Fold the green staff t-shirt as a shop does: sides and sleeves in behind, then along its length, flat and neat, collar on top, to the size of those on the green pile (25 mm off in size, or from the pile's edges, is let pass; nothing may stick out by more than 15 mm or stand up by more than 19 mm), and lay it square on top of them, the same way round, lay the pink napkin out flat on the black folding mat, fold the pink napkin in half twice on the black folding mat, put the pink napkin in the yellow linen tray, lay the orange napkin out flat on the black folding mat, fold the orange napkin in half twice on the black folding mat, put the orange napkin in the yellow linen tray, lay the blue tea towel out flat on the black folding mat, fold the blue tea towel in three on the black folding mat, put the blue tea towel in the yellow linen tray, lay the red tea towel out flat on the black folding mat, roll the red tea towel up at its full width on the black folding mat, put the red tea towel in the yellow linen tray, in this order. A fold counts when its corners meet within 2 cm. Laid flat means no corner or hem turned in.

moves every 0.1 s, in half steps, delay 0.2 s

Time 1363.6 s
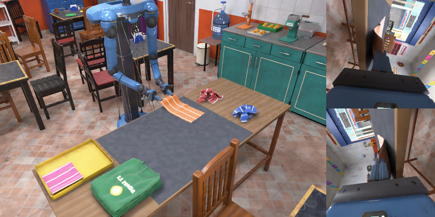C534 R487778700576518437488598514002e376735766 L510778720550518415512402486003e466736841

R500474500508500506500 L500472502508500508500
R500472500508500508500 L500470500510500508500
R500468498510500510500 L502468498510500508500
R502464498510500510500 L502468498510500508500
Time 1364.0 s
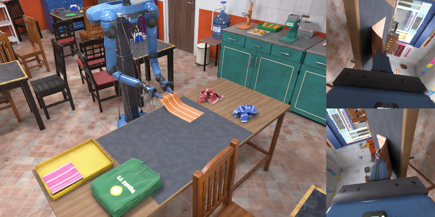C534 R487772699575526439483596521002e373735767 L511772720549526417517403480003e465735844

R504456498512500510500 L502460498512500510500
R502444498514500512500 L504446500516500512500
R502438500516500514500 L502438502518500514500
R504438500516500514500 L498438500516500514500
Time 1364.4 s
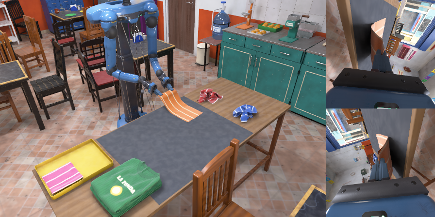C534 R488764699573536441477593528002e373735768 L511764719547535419524407473002e465735844

R502440500514500512500 L498440498514500512500
R498442500512500510500 L498442500512500510500
R498444500510500508500 L498442500510500508500
R500446500508500508500 L498444502508500506500
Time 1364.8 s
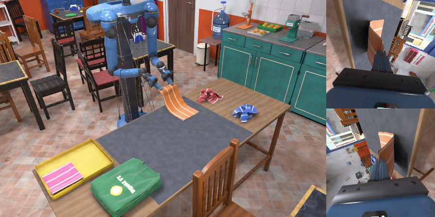C534 R488750699568549446468586538002e377735766 L511751720542549424533413462002e465736840

R500446502508500508500 L500442502508500508500
R498446502510500508500 L500442502508500508500
R498444502510500508500 L500442502510500508500
R498442502508500506500 L500444500510500508500
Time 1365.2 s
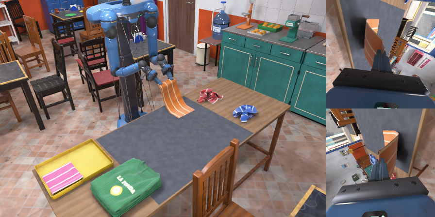C534 R488738699565557450462581544002e384736762 L510738720539557428538418456002e467736833

R498438502508500506500 L500440500508500506500
R496432502506500506500 L498434500506500504500
R496428504504500504500 L496430504504500504500
R494428504504500504500 L496428506504500504500
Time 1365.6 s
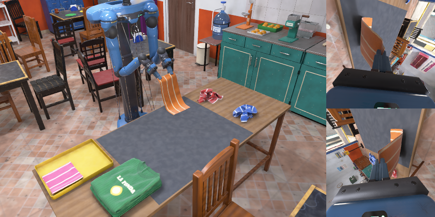C534 R487725700562564454458576549002e394736757 L510725720536564431542424451002e471735822

R492432506506500504500 L494430508506500504500
R492438510506500504500 L492438508506500504500
R488444514 L488446514
R482452522 L482454522
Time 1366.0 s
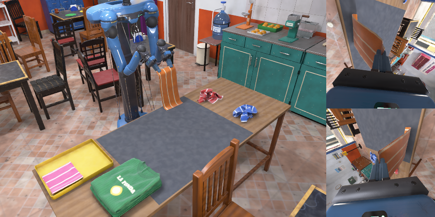C534 R486710701560567457456573552002e407733750 L509710721534567434544427448002e475733808

R484468520 L482468520
L490486512
hold
hold
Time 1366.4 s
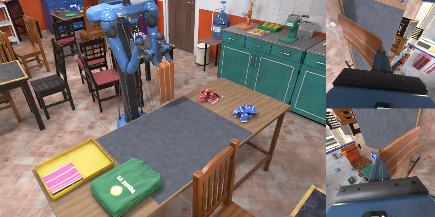C534 R483700705560568458455572553002e414730747 L506700725533568435545428447002e476730801

hold
R500500500
hold
R500496502 L500498500
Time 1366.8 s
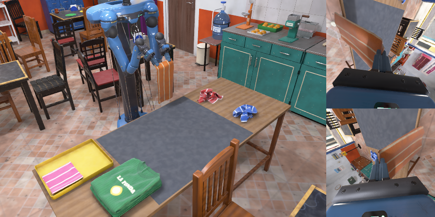C534 R483699705560568458455572553002e415730747 L506700725533568435545428447002e476730800

hold
hold
R500500500
hold
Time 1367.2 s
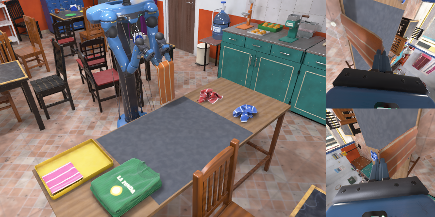C534 R483699705560568458455572553002e415730747 L506699725533568435545428447002e476730800

hold
hold
hold
hold
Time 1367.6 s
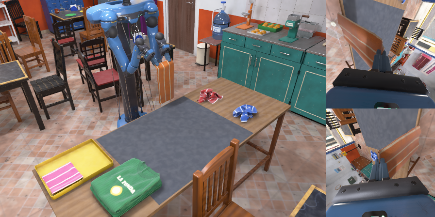C534 R483699705560568458455572553002e415730747 L506699725533568435545428447002e476730800

hold
hold
hold
hold
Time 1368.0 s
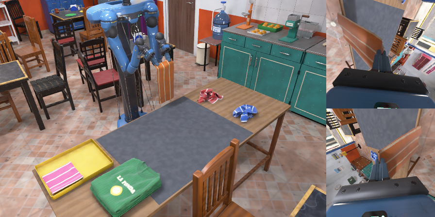C534 R483699705560568458455572553002e415730747 L506699725533568435545428447002e476730800

hold
hold
hold
hold
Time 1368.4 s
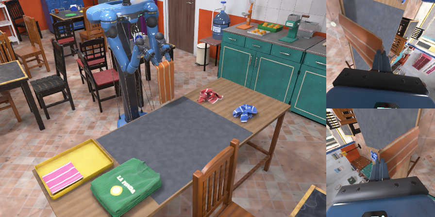C534 R483699705560568458455572553002e415730747 L506699725533568435545428447002e476730800

hold
hold
hold
hold
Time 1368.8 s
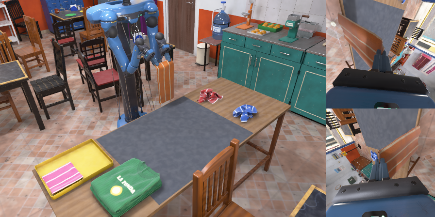C534 R483699705560568458455572553002e415730747 L506699725533568435545428447002e476730800

R494518508 L494516506
R490536514500500502500 L490534512502500502500
R492548512502500502500 L492546512
R496554506504500502500 L496552506504500502500
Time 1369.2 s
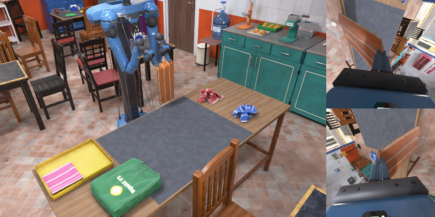C534 R482702706559569458455572553002e413731748 L505702726533568435545428447002e476731802

R498558502506500504500 L498560502504500504500
R500558498506500504500 L500560500504500504500
R500548498504500504500 L500548502506500504500
R498532502504500504500 L498532502506500504500
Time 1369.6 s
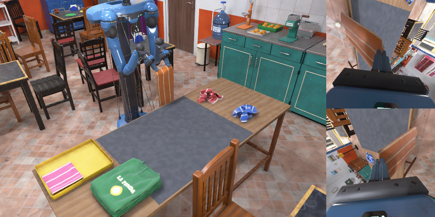C534 R481714707557571460453569555002e403734753 L504714727531571437547431445002e473734812

R498514502 L498514500
hold
L500500502
R500500500
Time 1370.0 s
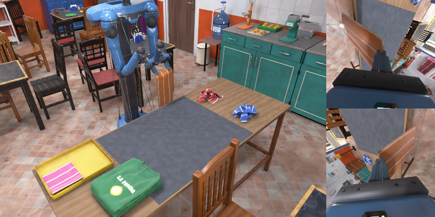C534 R481720707556573462452567557002e399735755 L504720727530573439548433443002e472735817

L500500500
hold
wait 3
B503500500
B508500500
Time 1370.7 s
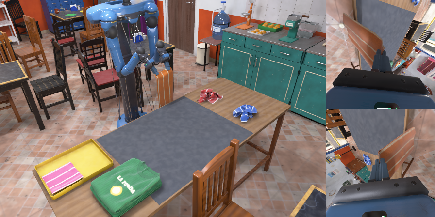C534 R481720707556573462452567557002e399735755 L504720727530573439548433443002e472735817

B514500500
B519500499
B525499499
B529499499
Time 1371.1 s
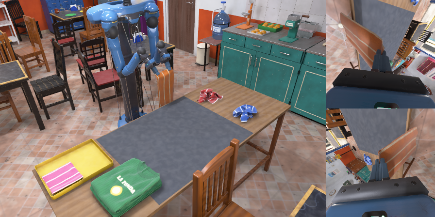C534 R483720704556573461452567557002e401735752 L507720724530573439548433443002e474735814

B532500500
B535500499
B537499499
B537499499
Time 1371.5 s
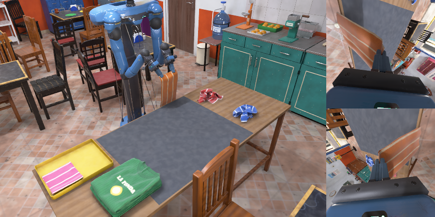C534 R492720693556573462452567557002e409735743 L515720714530573439548433443002e482735805

B537500499
B536500499
B534500499
B530499500
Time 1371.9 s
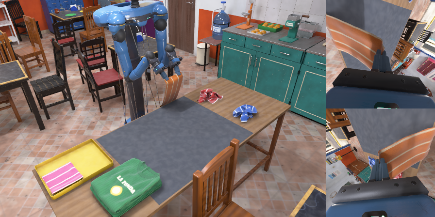C534 R502720680556573461452567557002e419735730 L526720700529573439548433443002e493735792

B526500500
B522500499
B517500499
B511499500
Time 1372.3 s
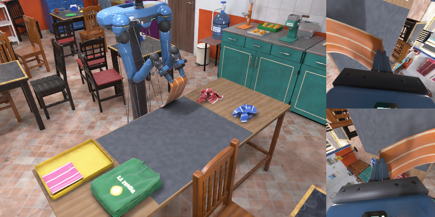C534 R511720670556574461452566557002e428735720 L534720690529573439548433443002e501735781

hold
hold
hold
hold
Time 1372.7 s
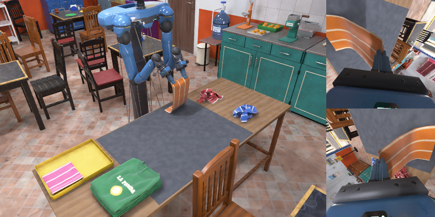C534 R513720667556574461452566557002e431735716 L536721687529573439548433443002e505735777

hold
hold
hold
hold
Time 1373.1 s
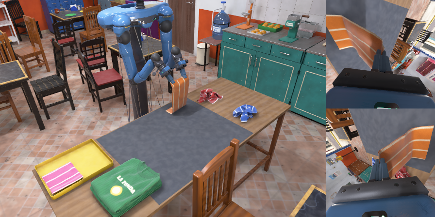C534 R512720668556573461452567557002e431735716 L536720688529573438548433443002e504735777

hold
hold
hold
hold
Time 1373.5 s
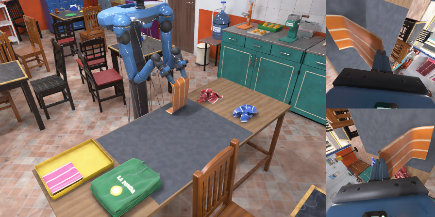C534 R512720667556573461452567557002e431735716 L536720687529573439548433443002e504735777

hold
hold
hold
hold
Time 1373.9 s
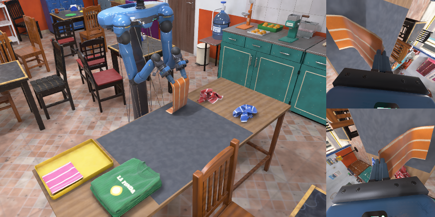C534 R513720667556573461452567557002e431735716 L536720687529573439548433443002e504735777

hold
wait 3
R502508496506500504500 L502508496506500504500
R506516490510500508500 L506516492510500508500
R514526482512500510500 L516528482512498510500
